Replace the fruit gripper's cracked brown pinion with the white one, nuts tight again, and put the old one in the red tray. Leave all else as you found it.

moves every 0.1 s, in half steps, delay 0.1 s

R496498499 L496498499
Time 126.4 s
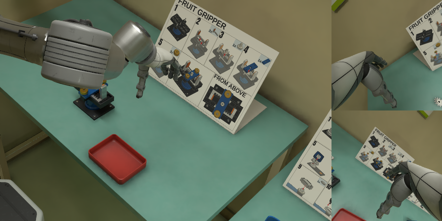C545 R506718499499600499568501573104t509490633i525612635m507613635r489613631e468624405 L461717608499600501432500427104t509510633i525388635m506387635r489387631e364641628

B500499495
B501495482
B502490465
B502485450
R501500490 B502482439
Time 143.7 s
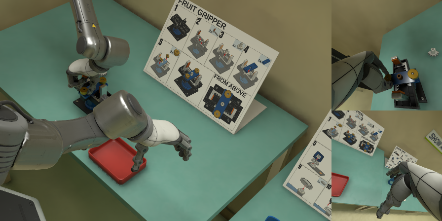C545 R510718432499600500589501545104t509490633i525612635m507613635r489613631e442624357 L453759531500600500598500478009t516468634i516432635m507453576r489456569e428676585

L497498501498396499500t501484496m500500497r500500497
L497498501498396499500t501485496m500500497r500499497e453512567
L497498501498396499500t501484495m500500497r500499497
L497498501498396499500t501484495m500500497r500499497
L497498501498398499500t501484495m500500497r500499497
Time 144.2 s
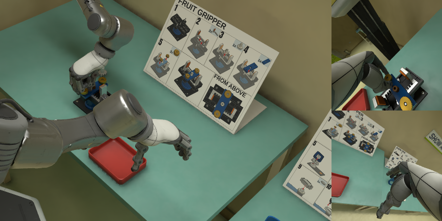C545 R510718433499600500589501545104t509490633i525612635m507613635r489613631e442624357 L452759530500600500574500567009t516467634i516431635m507453572r489455564e415680603

L497498501499402497500t501485496m500500497r500499497e435502565
L497498501499410497500t501485496m500499498
L497498501499418497500t501485496r500499499
L499498502499422497500t501485496m499498499
L499500502499424497500t501485496
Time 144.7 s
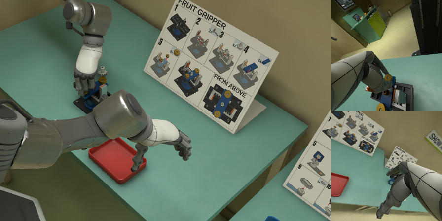C545 R510718432499600500589501545104t509490633i525612635m507613635r489613631e442624357 L452759530500600501499499600009t516467634i516431636m507452569r489454560e399681617

L497500501499420497500t501485496e423574517
L497500501499418496500t501485496
L497500503499412496500t501484495
L497500501501408496500t501485495
L497500501501402496500t501485495
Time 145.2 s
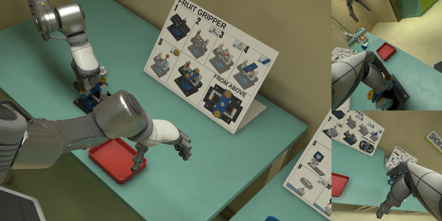C545 R510718432499600500589501545104t509490633i525612635m507613635r489613631e442624357 L452759529499600500430499572010t516467634i516431636m507451568r489453560e379706615

L499498502503400497500t501485496
L499498502503396497500t501485496
L499498502503394499500t501485496
L499498502503394499500t501484495e508582377
L498498499504398499500t501484495
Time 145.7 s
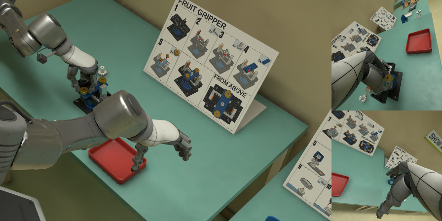C545 R510718432499600500589501545104t509490633i525612635m507613635r489613631e442624357 L453759528499600499401499486011t515468634i516432635m507451568r489453560e372733588

L497498501504410499500t501484495
L497498501504422499500t501483495
L498496499504432499500t501483495e494542357
L498498499504440501500t501483495e471544323
L496498501504464501500t501483495i502513496e478524373
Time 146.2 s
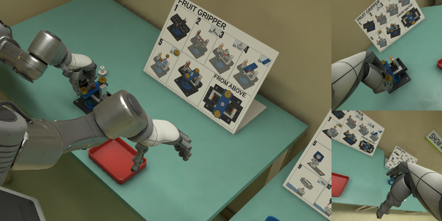C545 R510718433499600500589501545104t509490633i525612635m507613635r489613631e442624357 L454759529500600499437499422011t515469634i517433635m507451568r489453560e371746552

Lt501482495
Lt501483495i503515495
Lt501483495
Lt500487497i501511497
L498498499t500496499i500503499
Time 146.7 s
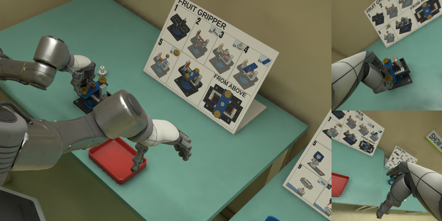C545 R510718433499600500589501545104t509490633i525612635m507613635r489613631e442624357 L454759529499600500445500416011t515468634i517433635m507451568r489453560e370746546

Lt500501500i499499500
hold
L496496501500506500500i500499500
L496492501500536500500t500501500
L497488501500568500500t500503500i500497500
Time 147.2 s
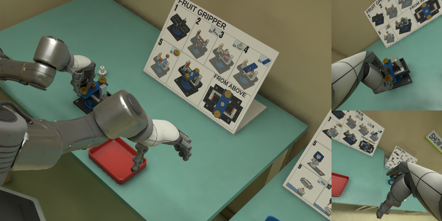C545 R510718432499600500589501545104t509490633i525612635m507613635r489613631e442624357 L453759529499600501441500419014t515470634i516430636m507451568r489453560e369747549

L497486501498592499500i500497500e479488611
L497488501498604499500e483474631
L497492501498612499500m500502504r500502505e486460641
L498496499498614499500m500502508r500501506e494444641
L498496499496612499500t500499500m500502508r500501506
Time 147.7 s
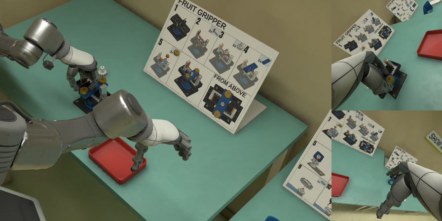C545 R510718433499600500589501545104t509490633i525612635m507613635r489613631e442624357 L453757528499600503400499496017t515473634i517427636m507452570r489455563e365738582

L497496501496612501500m500500505r500501505
L497496503496612501500r500502504
L498496506496612501500m500500502r500501504
L499496504496610501500m500500502e579384576
L499494504495606503500m500500502
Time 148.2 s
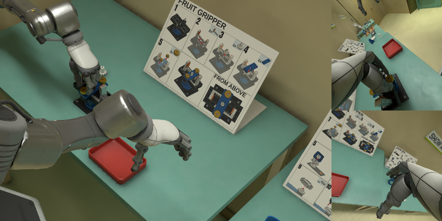C545 R510718433499600500589501545104t509490633i525612635m507613635r489613631e442624357 L452757529501600503445498583016t515472634i517426636m507453577r489456571e378712610

L497494501497606503500m500500502e595414512
L497494501497608503500m500499502
L498494499497610503500
L499494497497612501500
L499496497499612502500m500500501
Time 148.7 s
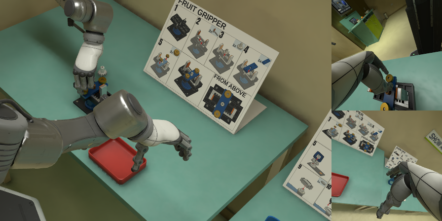C545 R510718432499600500589501545104t509490633i525612635m507613635r489613631e442624357 L452757530502600500540499592016t515472634i517426636m507453580r489456571e403695606

L498496499501612503500
L498496499501612503500
L496496499501614503500e576456426
L496500499502614501500e580430429
L498504499502610501500e575414430
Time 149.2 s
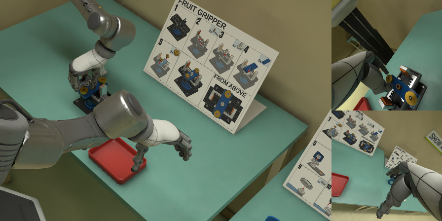C545 R510718432499600500589501545104t509490633i525612635m507613635r489613631e442624357 L453757531501600498599500513016t515472634i517426636m507453580r489456571e423683589

L498508499502600501500e559428435
L498508499503584499500e546436443
L497506501503550499500e529456461
L497500503502518501500
hold
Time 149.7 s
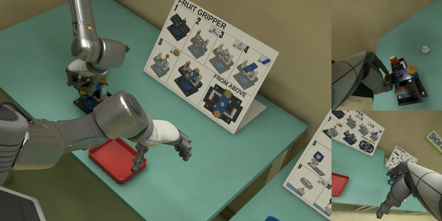C545 R510718432499600500589501545104t509490633i525612635m507613635r489613631e442624357 L454759530500600499584500446016t515472634i517426636m507453580r489456571e433670578

L497498501500500500500
Lt500498500i499503500
Lt501495500i500506500
L498498499500498500500t501495500i500506500
Lt501495500i501507500
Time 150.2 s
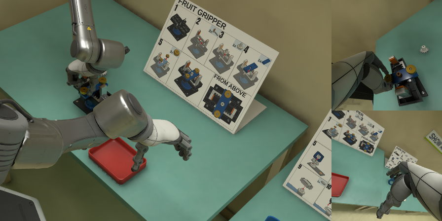C545 R510718432499600500589501545104t509490633i525612635m507613635r489613631e442624357 L454759530499600499584500446012t515469634i516430636m507453580r489456571e433670578

L497498501500498500500t500498499i500505498
Lt500492498i501511497m500500497r500500498
L497500501501492498500t501486495i502516494r500500497
L498500499501464498500t501484495i503517495m500500496
L496498501500432500500t501484496m500500497r500500497
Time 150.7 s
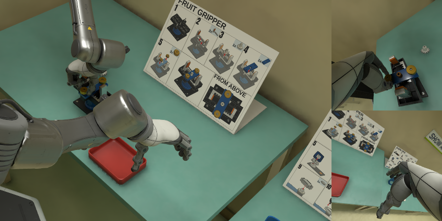C545 R510718432499600500589501545104t509490633i525612635m507613635r489613631e442624357 L453759530500600499587500451010t516468634i516432635m507453578r489456569e432671579

L496498501498408499500t501485496m500500497r500500497
L497498501498398499500t501485496m500500497r500500497e467514557
L497498501498394499500t501484496m500500497r500499497
L497500501498394499500t501484496m500500497r500499497e452512571
L499500502498394499500t501484495m500500497r500499497
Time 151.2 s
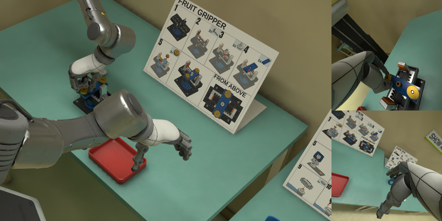C545 R510718433499600500589501545104t509490633i525612635m507613635r489613631e442624357 L452759530501600500593499536010t516468634i517432636m507453573r489455565e423674595

L499498502498394499500t501484495m500500497r500499497e441508573
L499498502498398499500t501485495m500500497r500499497
L499500502496406499500t501485495m500499497r500499498e442494563
L499498502497418497500t501485495r500499499
L499498502499426497500t501485496
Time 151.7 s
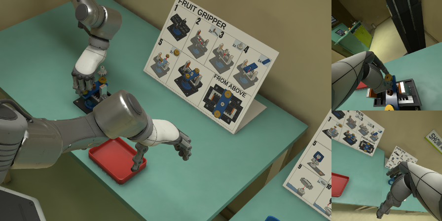C545 R510718433499600500589501545104t509490633i525612635m507613635r489613631e442624357 L452759530500600501528499596010t516467634i517431636m507452568r489454560e408673612

L499500502499430497500t501485496i502517494
L499500502499432497500t501485496
L497500501499432497500t501485496e436556528
L497500501499430497500t502485496
L497500501499424497500t502484495i502516495
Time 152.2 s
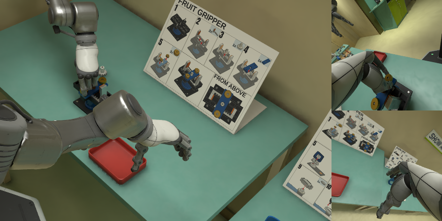C545 R510718432499600500589501545104t509490633i525612635m507613635r489613631e442624357 L452759529500600501465499594010t516468634i517432635m507452568r489453560e394683619

L497500501501416498500t502484495
L497498501501412496500t502484495
L497500501501408496500t502484496
L497500501501402496500t502484495
L497498501503398499500t502484496
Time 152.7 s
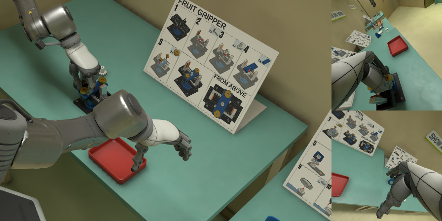C545 R510718432499600500589501545104t509490633i525612635m507613635r489613631e442624357 L452759528499600500409499541010t516468634i517432635m507452568r489453560e376714609

L497500501503394499500t502484495
L497500501504394499500t502484495e508586383
L496498501504404499500t502484495
L496500501504416499500
L497498501504432499500
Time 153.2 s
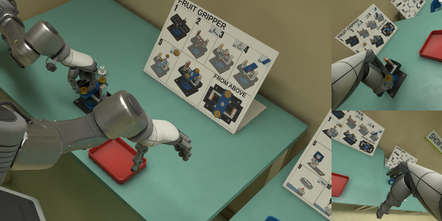C545 R510718432499600500589501545104t509490633i525612635m507613635r489613631e442624357 L453759529499600499412499452010t515468634i517432635m507452568r489453560e376735580

L501496498504444499500e494546382
L501498498502450501500e462560332
L496500499502454501500e458548325
L496500499504470501500e478520392
L496500499t502482495i502514495
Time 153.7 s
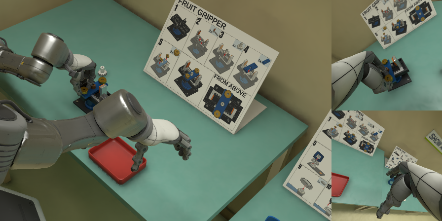C545 R509718432499600500589501545104t509490633i525612635m507613635r489613631e442624357 L454759529499600499444499417010t515468634i516432635m507452568r489453560e370746547

Lt502483495
Lt502484495i503516495
Lt502488497i502512497
Lt500496499i500504499
L497498501500502500500t500501500i499500500
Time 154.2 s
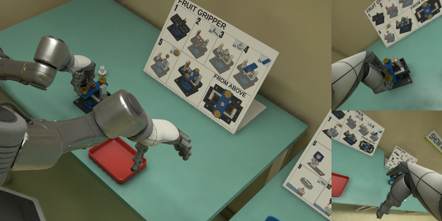C545 R510718432499600500589501545104t509490633i525612635m507613635r489613631e442625357 L454759529499600501446500416011t515468634i517432636m507452568r489453560e370746546

L497498501i500499500
L497498501500506500500t500501500
L496494499500534500500i500499500
L496490501500568500500t500503500i500498500
L497486503498592499500t500502500i500498499e477490610
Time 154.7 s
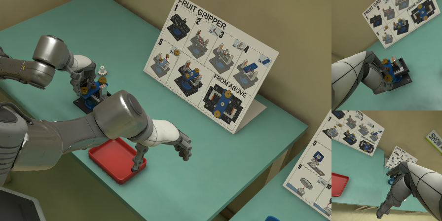C545 R510718432499600500589501545104t509490633i525612635m507613635r489613631e442624357 L453758528498600501432500427014t515470634i516429636m507452568r489453560e367746554

L497486503498606499500e480476632
L497490501498612499500i500498500m500501502r500501502e486462642
L497494501496612499500m500501506r500501505e494446643
L497496501496612499500m500500506r500501506
L497494501496612499500m500500507r500501506
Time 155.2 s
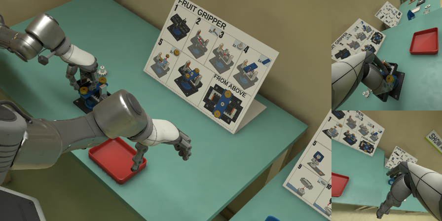C545 R510718432499600500589501545104t509490633i525612635m507613635r489613631e442624357 L452757528499600503401499516016t515472634i516427635m507453572r489454564e366735589

L497496501496614501500m500500502r500501505
L497496501496612501500m500500502r500502504
L499496504496610501500m500500502r500501503e579384574
L499494504495606503500
L499494502497606503500m499500502e595414512
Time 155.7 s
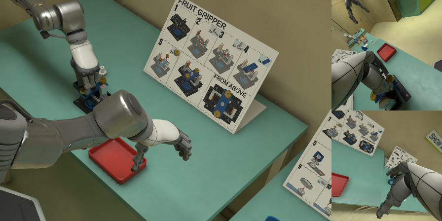C545 R510718433499600500589501545104t509490633i525612635m507613635r489613631e442624357 L452757529502600502463498593017t515472634i517426636m507453577r489456571e383706612

L500496500497606501500m499500502
L499494497497608503500m500500502
L499494497499610504500m500500502
L499494497499612502500
L498496499499612502500
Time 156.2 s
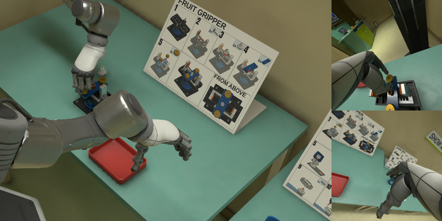C545 R510718432499600500589501545104t509490633i525612635m507613635r489613631e442624357 L452757530502600499557499582016t515472634i517426636m507453579r489456571e407693603

L497496501501614503500
L496496499502614501500e579454425
L496498499502614501500e580428429
L496504501504610501500e572414433
L497508501504600501500e559428435
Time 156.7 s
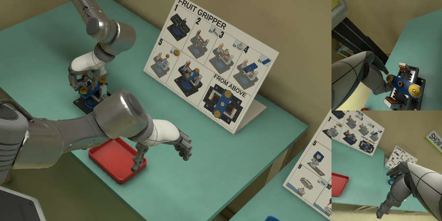C545 R510718432499600500589501545104t509490633i525612635m507613635r489613631e442624357 L453757530500600498600500492016t515472634i517426636m507453580r489456571e427679586

L498510499502584501500e546434441
L497506501500550500500e529456461
L497498501501518498500
L497498501
hold
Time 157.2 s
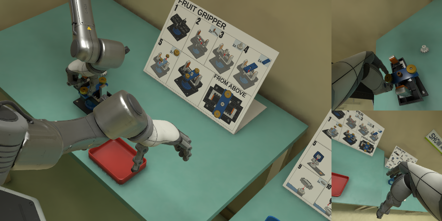C545 R510718432499600500589501545104t509490633i525612635m507613635r489613631e442624357 L454759530500600499584500446016t515472634i517426636m507453580r489456571e433670578

Lt500499500i500502500
Lt501496500i500505500
L497498501500498500500
Lt501496500i500505500
L496498501500498500500t501497500i500500499
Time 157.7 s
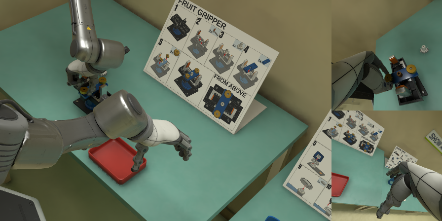C545 R510718432499600500589501545104t509490633i525612635m507613635r489613631e442624357 L454759530500600499584500446012t515469634i517429636m507453580r489456571e433670578

L496498501500498500500t500499500i500504499
L497498501500492500500t500493498i501510497m500500498r500500498
L497498501500464500500t501487496i502515496m500500496r500500497
L497498501500434500500t501485495i502516495
L499498502500412500500t501485496m500500497r500500497
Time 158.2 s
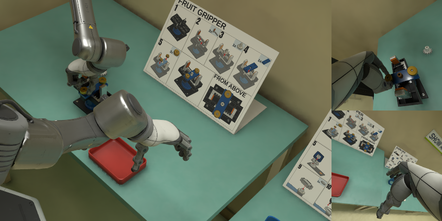C545 R510718432499600500589501545104t509490633i525612635m507613635r489613631e442624357 L453759530500600499593500463010t516468634i517431635m507453577r489456569e431671582

L499498502500400500500t501486496m500500497r500500497e471514550
L499498502498396499500t501486496m500500497r500500497
L499498502498394499500t501486496m500500497r500499497e454510569
L499498502498394499500t501486496m500500497r500499497
L499498502498396499500t501486496m500500497r500499497
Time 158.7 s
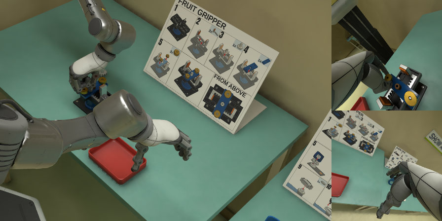C545 R510718433499600500589501545104t509490633i525612635m507613635r489613631e442624357 L452759530500600500585500552009t516467634i516431635m507452573r489456564e420674598

L499500502499400497500t501486496m500500497r500499497e439502571
L497500501499406497500t501486496m500500497
L497498503497416497500t501486496m500499497r500499498
L499500504497426497500t501486496r500499499e452494545
L499500504499432497500t501486496
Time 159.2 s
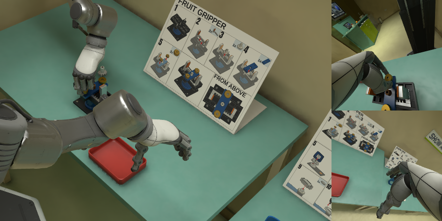C545 R510718432499600500589501545104t509490633i525612635m507613635r489613631e442624357 L452759530501600501517499599010t516467634i516431635m507452568r489454560e406673614

L499498502499434497500t500486496
L497500501499432497500t500487496
L496500501499428497500t500487496e426584520
L496498501499424497500t500486496
L497498501499420497500t500486496
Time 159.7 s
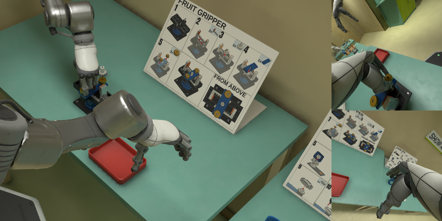C545 R510718433499600500589501545104t509490633i525612635m507613635r489613631e442624357 L452759529500600501454499589010t516467634i516431635m507451567r489454560e390688620

L497498501501414496500t500486496
L497498501501410496500t500486496
L499500502501404496500t500486496
L499500502503398499500t500486496
L498498499503396499500t500485496
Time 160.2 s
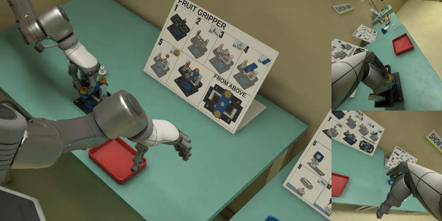C545 R510718432499600500589501545104t509490633i525612635m507613635r489613631e442624357 L452759529499600500404499527010t516468634i516432635m507452567r489454560e375719605

L498498499503396499500t500485496e506588384
L498498499504400499500t500485496
L497498501504410499500t500484495
L496498499504426499500t500484495i502514496
L499496497504440499500t500484495e491552373
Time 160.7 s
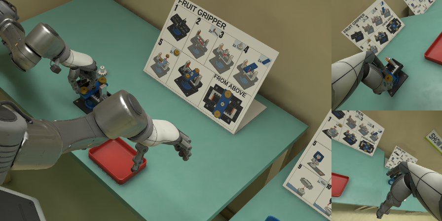C545 R510718432499600500589501545104t509490633i525612635m507613635r489613631e442624357 L453759529499600499418499443010t515468634i517432635m507452567r489454560e377737577

L501498498503448499500t500484495e460564325
L496500499502452501500t500484495i502513496e457548322
L494500498504470501500t500483495e479520388
Lt500484495
Lt500485496
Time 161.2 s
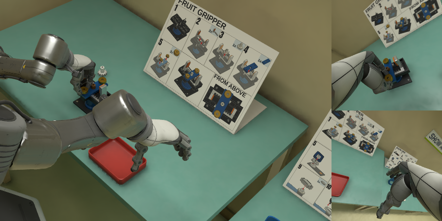C545 R510718432499600500589501545104t509490633i525612635m507613635r489613631e442624357 L453759529498600500445499416010t516468634i516431635m507452567r489454560e370747545

Lt500485496i503515496
Lt500489497i502511497
Lt500496499i500504499
Lt500500499i499500500
Lt500501500i500499500
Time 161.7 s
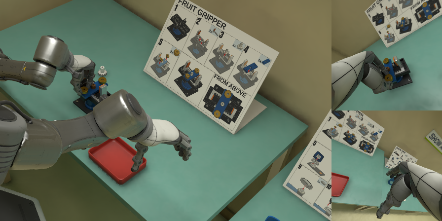C545 R510718432499600500589501545104t509490633i525612635m507613635r489613631e442624357 L453759529499600501445500416011t515468634i516431635m507452567r489454560e370747545

L496498501500508500500i500499500
L496494501500536500500t500501500
L497488501500566500500t500502500i500498500
L497486503498590499500e477488610
L497486503498606499500t500501500e480474634
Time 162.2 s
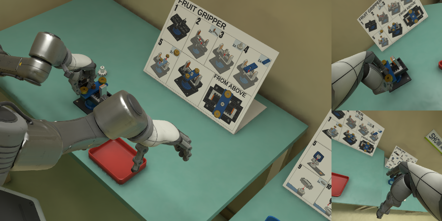C545 R510718432499600500589501545104t509490633i525612635m507613635r489613631e442624357 L453757528499600501421500439015t515471634i516428636m507452567r489454560e366746559

L497490503498612499500m500501504r500501503e486460642
L499494502498612499500i500499500m500501506r500501506e494446641
L499496502496612499500t500501501m500500506r500501506
L497496501496612501500m500500504r500501506
L497496501496612501500r500501505
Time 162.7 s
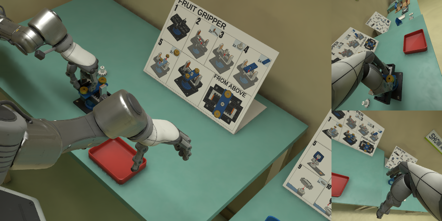C545 R510718432499600500589501545104t509490633i525612635m507613635r489613631e442624357 L452757529500600503407499536016t515472634i516426636m507452573r489455566e367730595

L497496501496612501500m500500502r500502504
L499494502496610501500m500500502
L499494502495608503500m500500502e588396545
L499494502495608503500m500500502
L499494502495608503500m500500502
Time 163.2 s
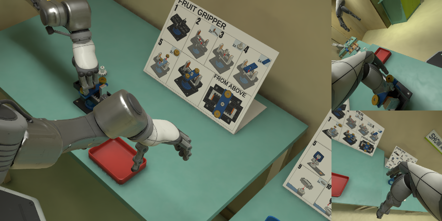C545 R510718433499600500589501545104t509490633i525612635m507613635r489613631e442624357 L452757529501600502481498598017t515472634i516426636m507453576r489457571e388703612

L500494500497610501500m500500502e601450461
L500496500499612502500m500500502
L498496499499612502500m500500502
L498496499501612503500
L498496499501612503500
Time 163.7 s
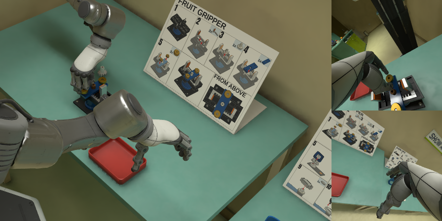C545 R510718432499600500589501545104t509490633i525612635m507613635r489613631e442624357 L452756530502600499573500568017t515472634i516426636m507453579r489457571e411693599

L499496497502612501500e581452425
L499498497502612501500e581420432
L498502499502610501500e577406430
L497508501502600501500e561422434
L497510501503584499500e543442445
